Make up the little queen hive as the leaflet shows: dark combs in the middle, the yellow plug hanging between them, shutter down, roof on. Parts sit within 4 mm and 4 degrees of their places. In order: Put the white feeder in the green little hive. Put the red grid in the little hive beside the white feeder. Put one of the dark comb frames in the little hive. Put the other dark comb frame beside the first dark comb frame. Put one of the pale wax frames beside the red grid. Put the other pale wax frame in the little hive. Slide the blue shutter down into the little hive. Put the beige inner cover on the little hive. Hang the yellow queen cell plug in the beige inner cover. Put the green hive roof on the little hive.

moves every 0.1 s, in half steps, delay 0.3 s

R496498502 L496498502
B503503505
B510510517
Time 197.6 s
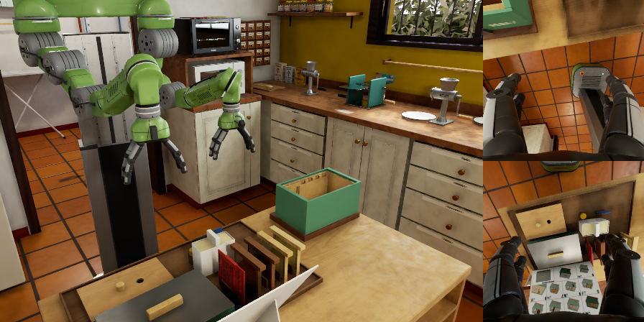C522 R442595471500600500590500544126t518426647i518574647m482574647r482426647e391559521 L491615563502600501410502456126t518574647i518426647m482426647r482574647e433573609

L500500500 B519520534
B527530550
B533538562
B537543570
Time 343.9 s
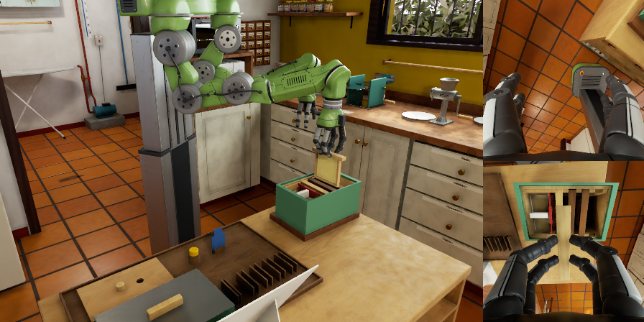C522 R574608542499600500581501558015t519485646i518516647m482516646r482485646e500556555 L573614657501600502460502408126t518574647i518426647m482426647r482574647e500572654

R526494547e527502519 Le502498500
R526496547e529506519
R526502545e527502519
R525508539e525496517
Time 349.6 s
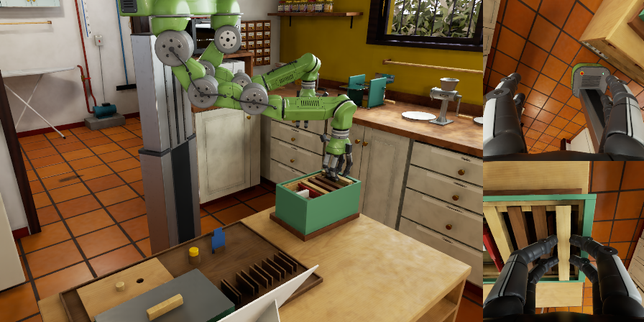C522 R586640561500600500582500557015t519485647i518516647m482516646r482485646e511567562 L573614657501600502460502408126t518574647i518426647m482426647r482574647e500572654

R498498500
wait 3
Rt500505498i500493498m500493498r500506498
Rt500501500i500499500m500499500r500501500
Rt500499500i500501500m500501500r500499500
Rt500498500i500501500m500501500r500498500
Rt500498499i500502499m500502499
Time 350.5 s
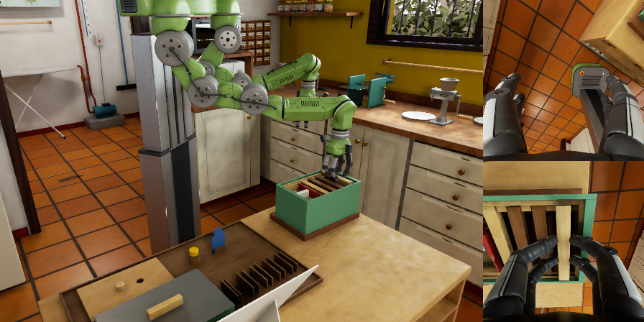C522 R586640561500600500582500557016t519485647i518517647m482516647r482484646e512567562 L573614657501600502460502408126t518574647i518426647m482426647r482574647e500572654

Rt500498500r500498500
Rt500498500
Rr500499500
R496496498m500500501
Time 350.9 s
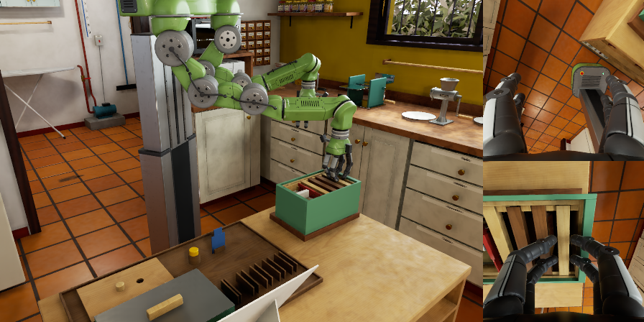C522 R586640561500600500582500557021t519482647i518519647m482518646r482482646e512567562 L573614657501600502460502408126t518574647i518426647m482426647r482574647e500572654

hold
R496496498
hold
R496496500
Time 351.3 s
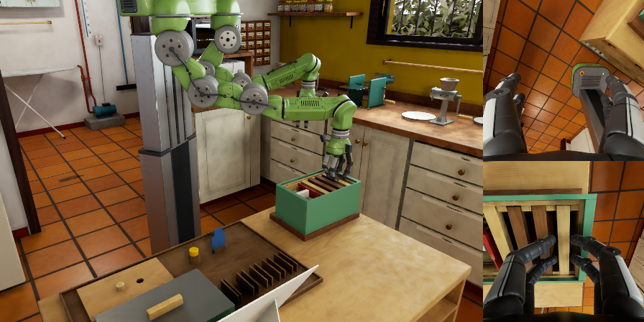C522 R586640561500600500582500557023t519481647i518520647m482519647r482481646e511567562 L573614657501600502460502408126t518574647i518426647m482426647r482574647e500572654

R496496500
R496496498i500499500
R496496498
hold
hold
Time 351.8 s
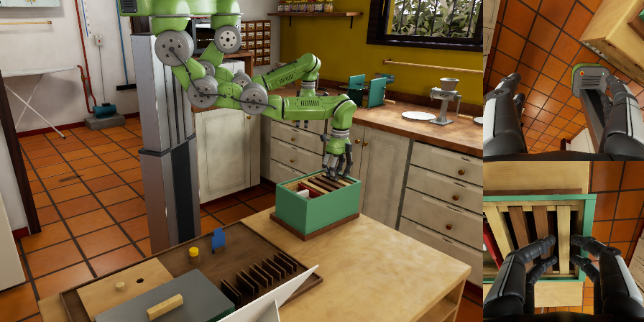C522 R586639561500600500582500557023t519481647i518520647m482519647r482481646e511567562 L573614657501600502460502408126t518574647i518426647m482426647r482574647e500572654

hold
Re506504500
Re504518498
R498498500e502530500 Le502498500
Re502540500 Le502496500
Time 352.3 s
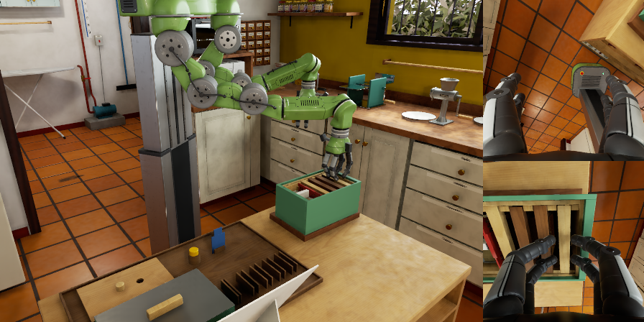C522 R586639561500600500582500557022t519481647i518519646m482519647r482481646e511567562 L573614657501600502460502408126t518574647i518426647m482426647r482574647e500572654

Re502536500
Re502526498 Le504504500
Re504524498 Le504500500
R498492498t500496499i500505500m500505499r500495500
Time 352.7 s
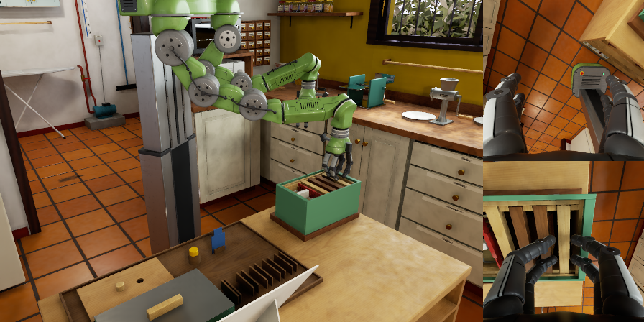C522 R586639561500600500582500557022t519481647i518519646m482519647r482481646e511574562 L573614657501600502460502408126t518574647i518426647m482426647r482574647e500572654

R496488498t500490499i500510500m500510499r500490500
R494476500t500491500m500509500
R492466500i500506500e502498500
R486462493e494504498
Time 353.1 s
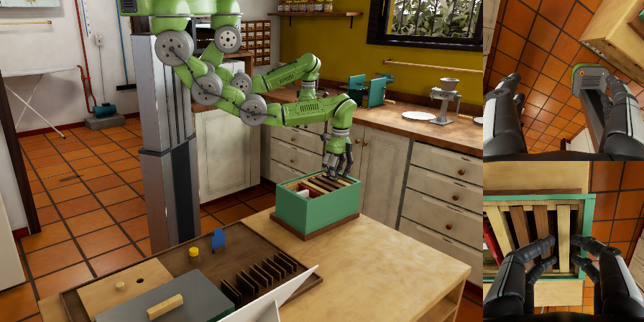C522 R586638560500600500582500557031t519476646i518523647m482523646r482477646e511577562 L573614657501600502460502408126t518574647i518426647m482426647r482574647e500572654

R472464487e482514495
R457474480498498500500e466524493
R445488472496498498500e456534492
R437498470496500498500
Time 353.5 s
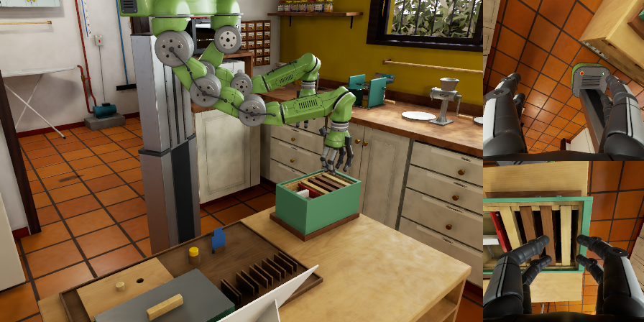C522 R584631560501600500582500557042t519471647i518529647m482528647r482471646e509578562 L573614657501600502460502408126t518574647i518426647m482426647r482574647e500572654

R433502469496500498500
R433502469496500500500
R433502467496500500500
R433502467496498500500
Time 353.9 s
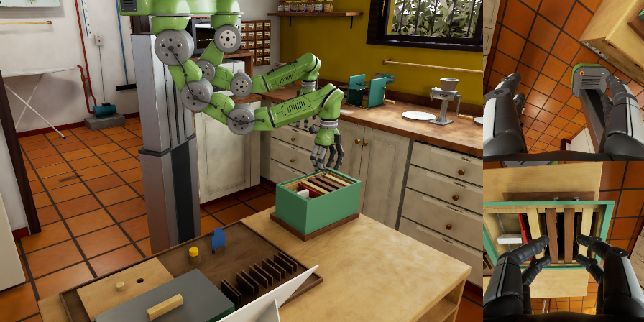C522 R572630554503600497582499558042t519471647i518529647m482528647r482471646e497586560 L573614657501600502460502408126t518574647i518426647m482426647r482574647e500572654

R433504467496498498500
R433504469496500498500
R433504469496500498500
R433502471496500500500
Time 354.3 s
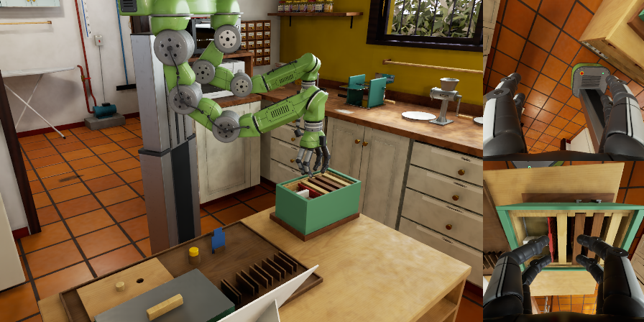C522 R559630548505600494581499558042t519471647i518529647m482528647r482471646e485592559 L573614657501600502460502408126t518574647i518426647m482426647r482574647e500572654

R435502470496500500500
R435502472494500498500
R435504470
R433502469496498498500
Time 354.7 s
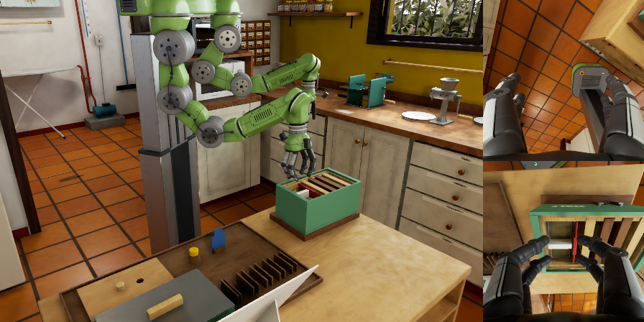C522 R544631541507599491581500558042t519471647i518529647m482528647r482471646e473596559 L573614657501600502460502408126t518574647i518426647m482426647r482574647e500572654

R433502469496498498500e444516504
R433502469494498498500e446518506 Le502500500
R433502469e446514508
R435502468496500498500e446508510
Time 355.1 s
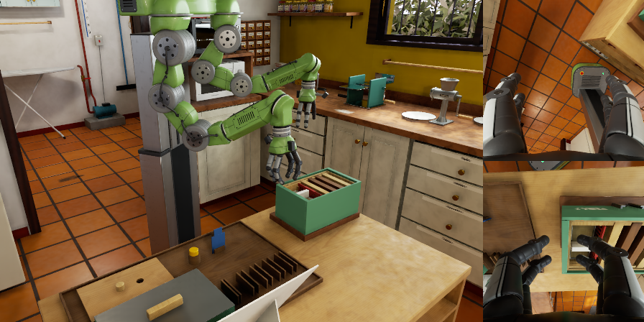C522 R533631536509599489581499559042t519471647i518529647m482528647r482471646e460599560 L573614657501600502460502408126t518574647i518426647m482426647r482574647e500572654

R437506466494500498500e449512514 Le500500500
R439510466494500498500
R441514464494502498500
R441516462494502498500
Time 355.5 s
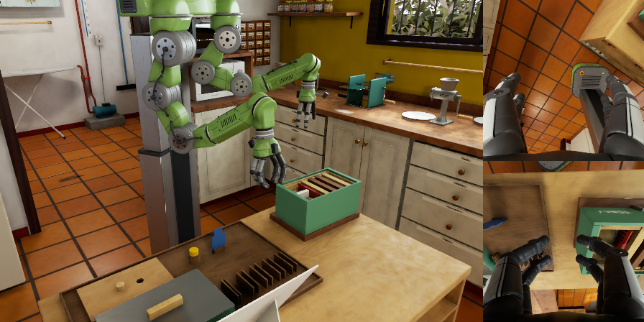C522 R520632529511598486580500560042t519471647i518529647m482528647r482471646e449602562 L573614657501600502460502408126t518574647i518426647m482426647r482574647e500572654

R441516460494500496500
R439514462494500496500
R439514462494500498500
R437514464494500498500
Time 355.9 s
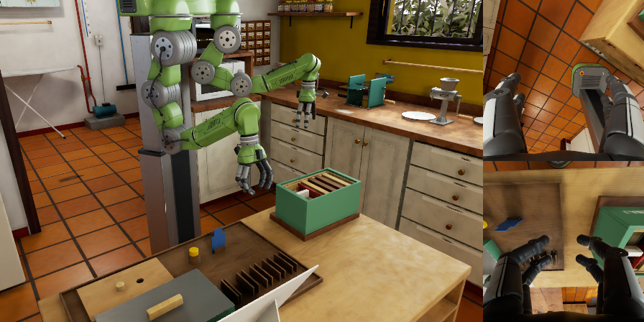C522 R506635520514597482580499560042t519471647i518529647m482528647r482471646e439604567 L573614657501600502460502408126t518574647i518426647m482426647r482574647e500572654

R439514464492500496500
R441514466492500496500
R445514466494500496500
R445514464494502498500
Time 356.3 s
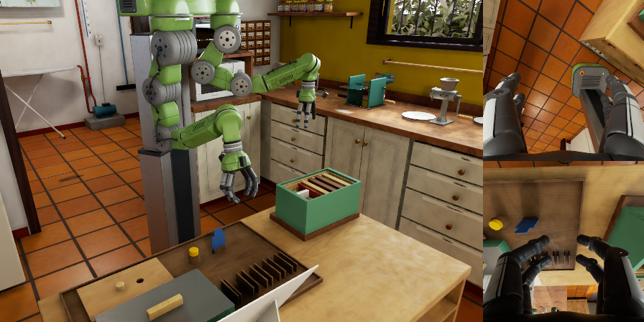C522 R494638513517596478580500560042t519471647i518529647m482528647r482471646e433604575 L573614657501600502460502408126t518574647i518426647m482426647r482574647e500572654

R443514464494502498500
R445518464494500498500
R457520474494500498500
R479512485
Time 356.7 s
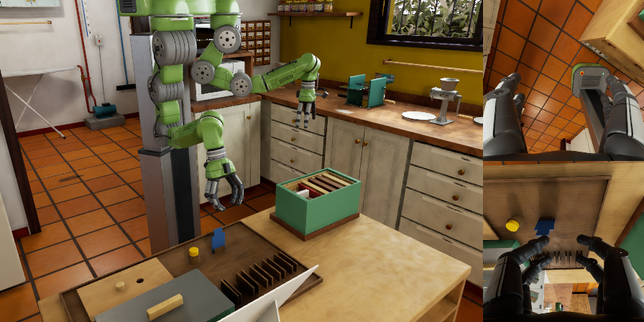C522 R483641506519595475580500560042t519471647i518529647m482528647r482471646e433603584 L573614657501600502460502408126t518574647i518426647m482426647r482574647e500572654

R492504496
hold
hold
hold
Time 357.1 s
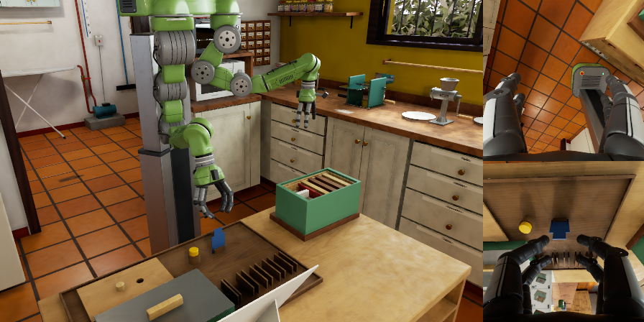C522 R479644503519594473580500560042t519471647i518529647m482528647r482471646e435603587 L573614657501600502460502408126t518574647i518426647m482426647r482574647e500572654

hold
R500500502
hold
R500502502
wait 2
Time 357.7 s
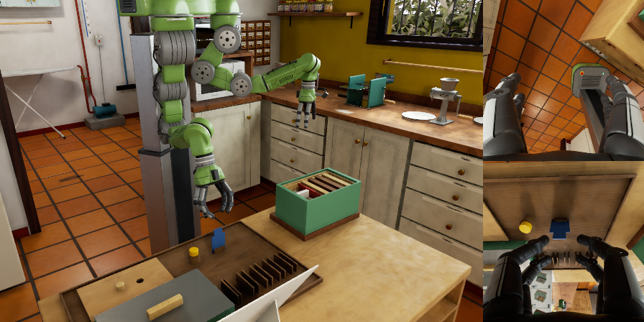C522 R479644503519594473580501560042t519471647i518529647m482528647r482471646e435603587 L573614657501600502460502408126t518574647i518426647m482426647r482574647e500572654

hold
R498500498502500500500
R496502498
R496506498504500502500
R494510498506500504500
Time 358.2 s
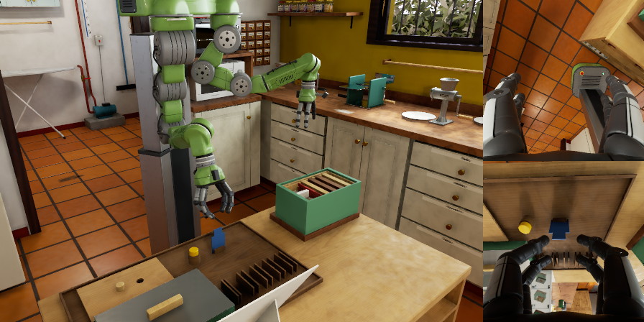C522 R479644503519595474580500560042t519471647i518529647m482528647r482471646e435603587 L573614657501600502460502408126t518574647i518426647m482426647r482574647e500572654

R494512496508500506500
R494516496510500508500
R494518498512500508500
R494518496510500508500
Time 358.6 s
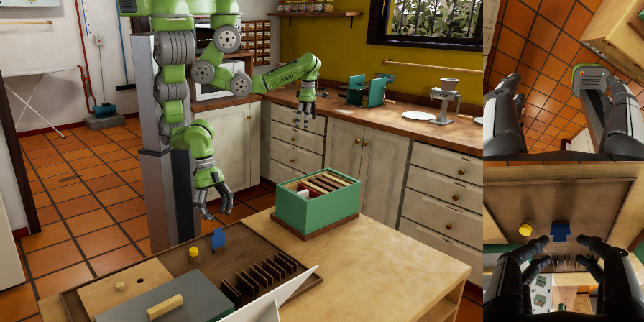C522 R478646503517596477580500560042t519471647i518529647m482528647r482471646e436603585 L573614657501600502460502408126t518574647i518426647m482426647r482574647e500572654

R494518496510500506500
R494516496508500506500
R496518498
R498518500
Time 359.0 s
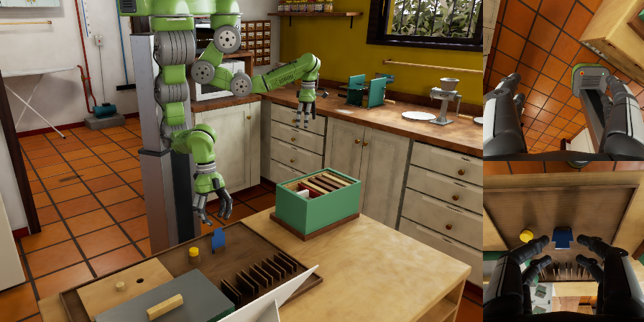C522 R477650502511598484580500560042t519471647i518529647m482528647r482471646e439605580 L573614657501600502460502408126t518574647i518426647m482426647r482574647e500572654

R498518500
R498514500
R498510500
R500506500
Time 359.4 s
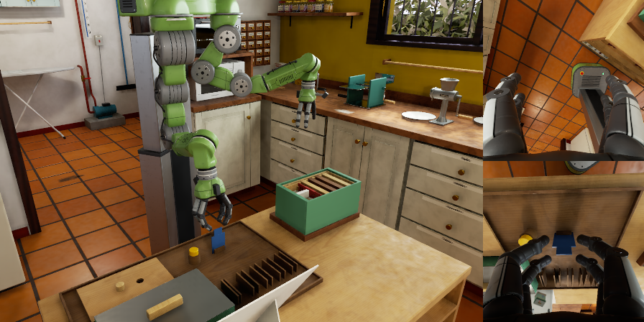C522 R477653502510599486580500559042t519471647i518529647m482528647r482471646e439605579 L573614657501600502460502408126t518574647i518426647m482426647r482574647e500572654

R500504502
hold
hold
R498498500
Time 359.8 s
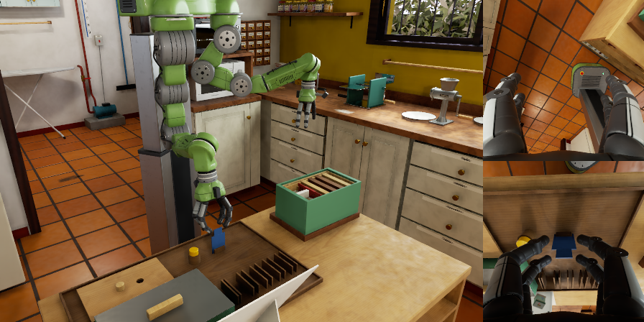C522 R477655502510599486580501559042t519471647i518529647m482528647r482471646e439605579 L573614657501600502460502408126t518574647i518426647m482426647r482574647e500572654

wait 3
R498502500t500502500i500497500m500497500r500502500
R498504500t500506498i500492498m500492498r500508498
R498506500t500502500i500498500m500498500r500502500
R498508500i500501500m500502500
R498508500t500498501i500503501
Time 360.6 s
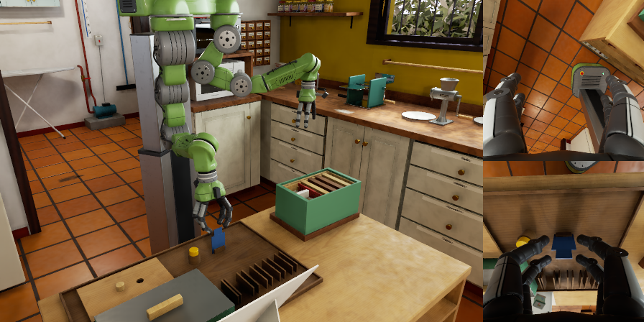C522 R477656502510599486580501559039t519472647i518527647m482527647r482472646e439605580 L573614657501600502460502408126t518574647i518426647m482426647r482574647e500572654

R498506500
hold
hold
R500500500
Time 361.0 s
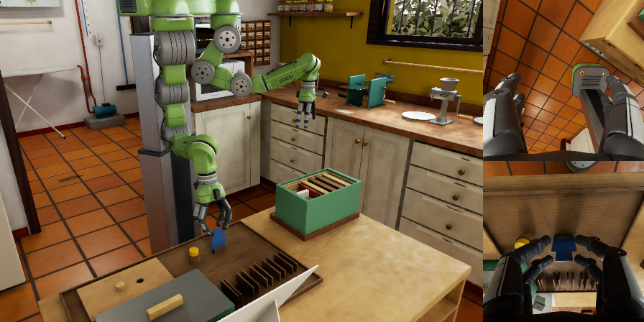C522 R477657502510599486580500560037t519473647i518526646m482527646r482474646e439605580 L573614657501600502460502408126t518574647i518426647m482426647r482574647e500572654

hold
hold
hold
Rm500498501r500502501
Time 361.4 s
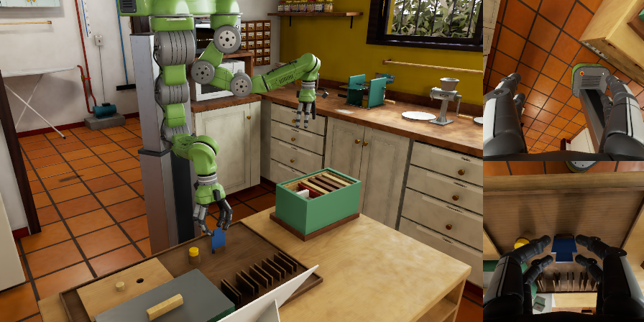C522 R477657501510599486580501560037t519473647i518527647m482527646r482474646e439605580 L573614657501600502460502408126t518574647i518426647m482426647r482574647e500572654

hold
Rm500498501
Rm500498501r500502501
Rm500498501r500502501
Rm500498501r500502501
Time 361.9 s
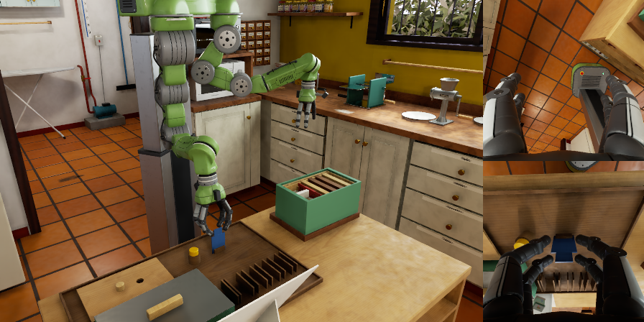C522 R477657501510599486580501559037t519473647i518527647m482526647r482475647e439605580 L573614657501600502460502408126t518574647i518426647m482426647r482574647e500572654

Rm500498501r500502501
Rm500497501r500503501
Rm500497500r500503500
Rm500496500r500504500
Rm500495499r500505499
Rr500505499
hold
R498498500
hold
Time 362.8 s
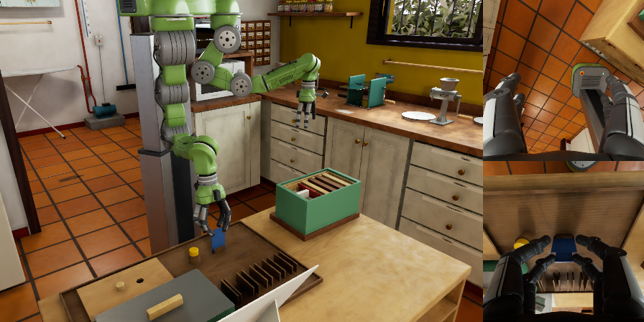C522 R477657501510599486580501560037t519473647i518527647m482522649r482479649e439605580 L573614657501600502460502408126t518574647i518426647m482426647r482574647e500572654

R498494502
R498492502
R498490502
R498490500
R498490500
R500488500
R500488502
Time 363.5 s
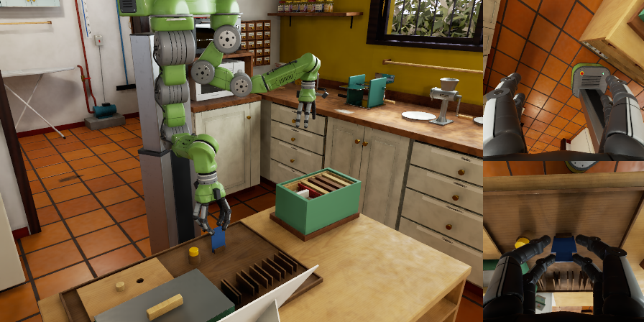C522 R477656502510599486580501559037t519473647i518527647m482522649r482479649e439605580 L573614657501600502460502408126t518574647i518426647m482426647r482574647e500572654

R500490500
R498490500
R498490500
R498490502
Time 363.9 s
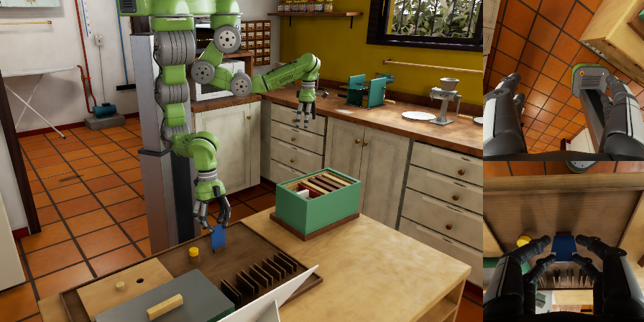C522 R477654502510599486580501559037t519473647i518527647m482522649r482479649e439605579 L573614657501600502460502408126t518574647i518426647m482426647r482574647e500572654

R500492500
R498492500
hold
hold
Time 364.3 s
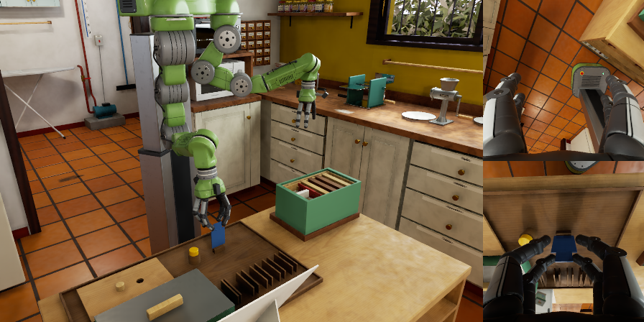C522 R477652502510599486580501560037t519473647i518527647m482522649r482479649e439605579 L573614657501600502460502408126t518574647i518426647m482426647r482574647e500572654

hold
hold
R502498506
R506496512
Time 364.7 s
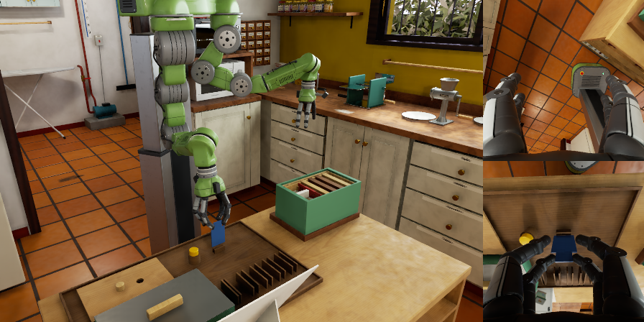C522 R477651502510599486580501560037t519473647i518527647m482522649r482479649e439605579 L573614657501600502460502408126t518574647i518426647m482426647r482574647e500572654

R509494518
R513494525
R519492533
R523492537500502498500
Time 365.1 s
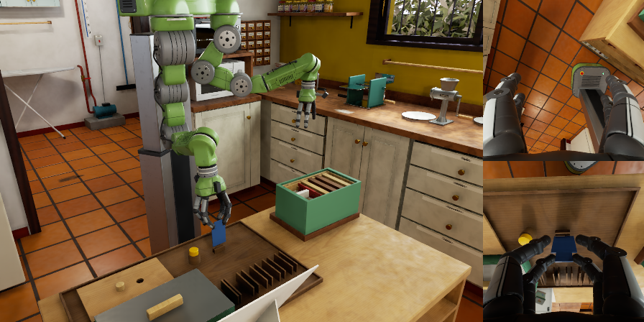C522 R478651503510599486580501560038t519473647i518527647m482522649r482479649e438604580 L573614657501600502460502408126t518574647i518426647m482426647r482574647e500572654

R525492539
R525490537
R525490539
R525490539502502500500
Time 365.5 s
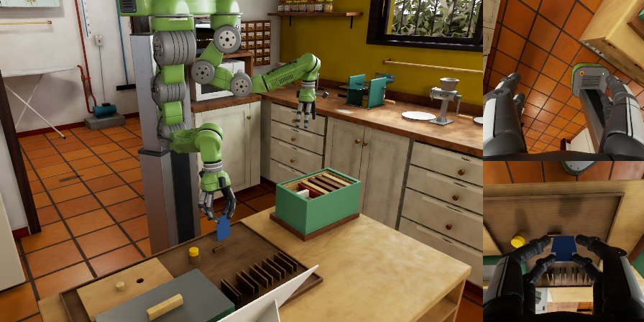C522 R482649510510598486581501559038t519473647i518527647m482522649r482479649e434603581 L573614657501600502460502408126t518574647i518426647m482426647r482574647e500572654

R522490541
R522488541
R524488541
R525488539
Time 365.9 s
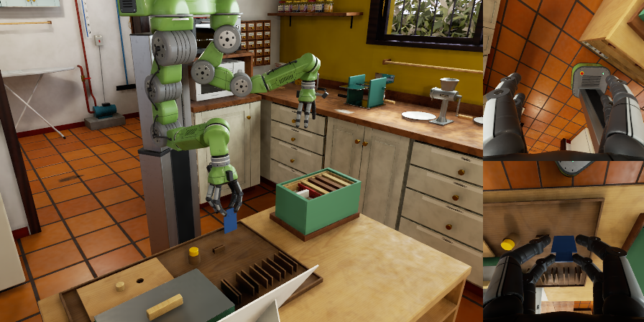C522 R488647518509599486582501558038t519473647i518527647m482522649r482479649e429602579 L573614657501600502460502408126t518574647i518426647m482426647r482574647e500572654

R525490537
R525492537500502500500
R523490539
R522488541
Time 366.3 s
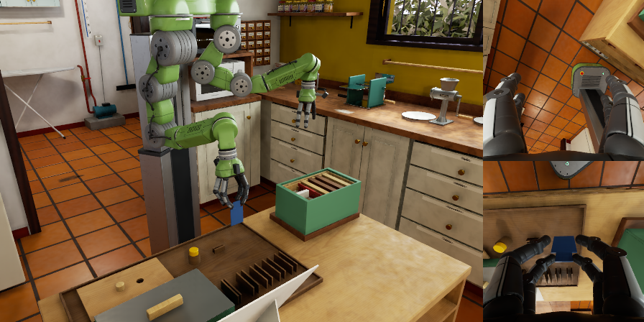C522 R493645526509599486582501558038t519473647i518527647m482522649r482479649e426602576 L573614657501600502460502408126t518574647i518426647m482426647r482574647e500572654

R520488541
R523488539502502498500
R523490539
R525490539e517506479
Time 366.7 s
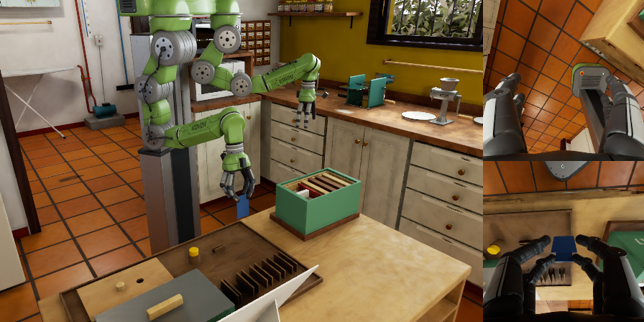C522 R498643534509598485582501557038t519473647i518527647m482522649r482479649e426601571 L573614657501600502460502408126t518574647i518426647m482426647r482574647e500572654

R527492537500500500500
R529494533
R533498531500500498500
R535500529500500498500
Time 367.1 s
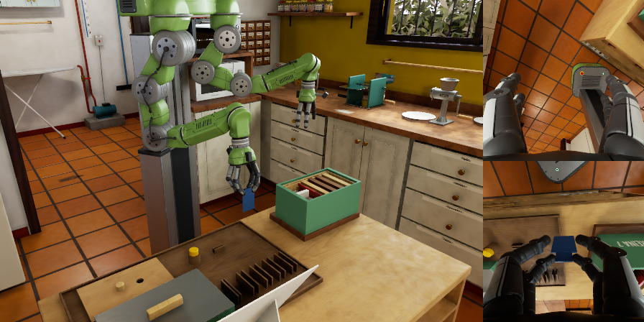C522 R503641542509598485583501556038t519473647i518527647m482522649r482479649e428602566 L573614657501600502460502408126t518574647i518426647m482426647r482574647e500573654

R535498529498500498500
R535496529
R537494529
R539496528500500498500
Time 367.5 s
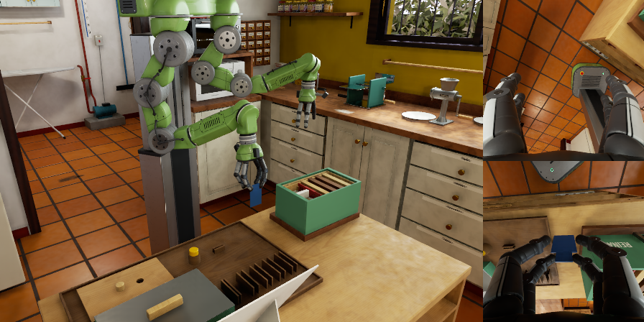C522 R511641548510598484583501556038t519473647i518527647m482522649r482479649e434603563 L573614657501600502460502408126t518574647i518426647m482426647r482574647e501573654

R537498527
R535498529498500498500
R535498529
R537498529498500498500
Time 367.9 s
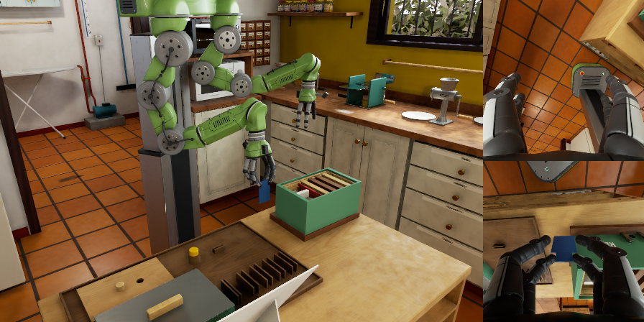C522 R519640554510598483583501556038t519473647i518527647m482522649r482479649e442603563 L573614657501600502460502408126t518574647i518426647m482426647r482574647e501573654

R537496527
R535496527498500496500
R535496527
R535496529
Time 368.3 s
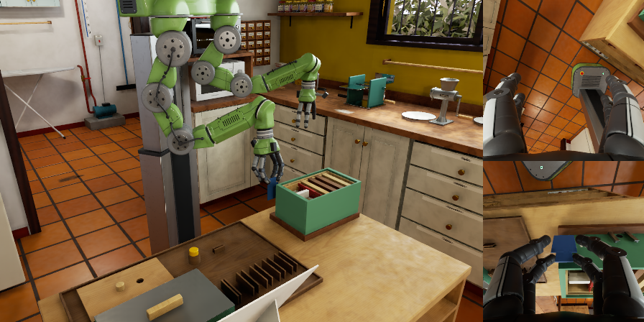C522 R527640560511598481583502556038t519473647i518527647m482522649r482479649e450603563 L573614657501600502460502408126t518574647i518426647m482426647r482574647e500573654

R535496529
R535496529498498498500
R537496529
R537496529498500498500
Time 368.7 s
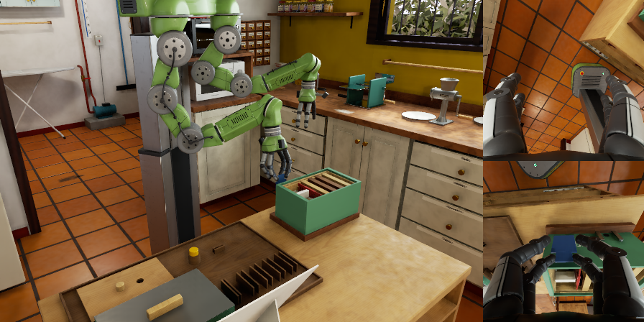C522 R535640565512597480583501556038t519473647i518527647m482522649r482479649e458602565 L573614657501600502460502408126t518574647i518426647m482426647r482574647e500573654

R537498529
R535498527498500498500
R535498527
R535498529
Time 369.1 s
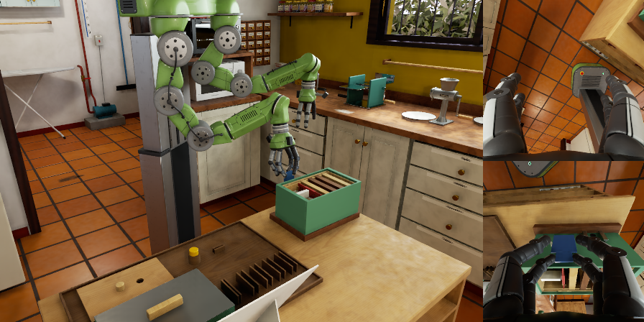C522 R543639571513597479583501556038t519473647i518527647m482522649r482479649e466600568 L573614657501600502460502408126t518574647i518426647m482426647r482574647e500573654

R535496529500500496500
R535496527498500496500
R535498519
R536498509
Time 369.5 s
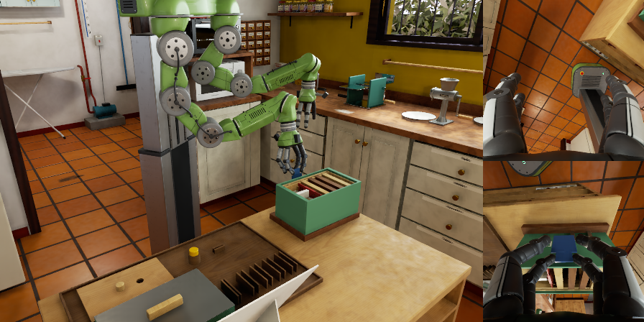C522 R551639577513597478583502556038t519473647i518527647m482522649r482479649e474598571 L573614657501600502460502408126t518574647i518426647m482426647r482574647e500573654

R532498497
R524498491
R518498489
R512498488
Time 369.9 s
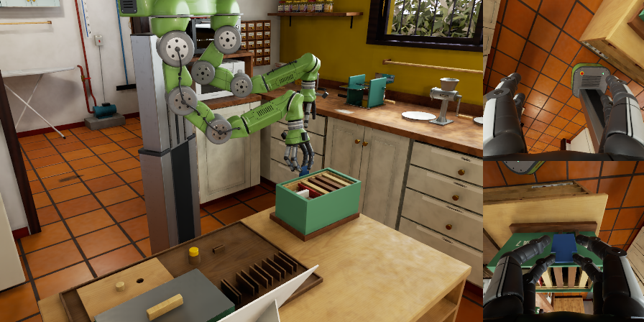C522 R559639581514596477583501556038t519473647i518527647m482522649r482479649e481596573 L573614657501600502460502408126t518574647i518426647m482426647r482574647e500573654

R506498494
hold
hold
hold
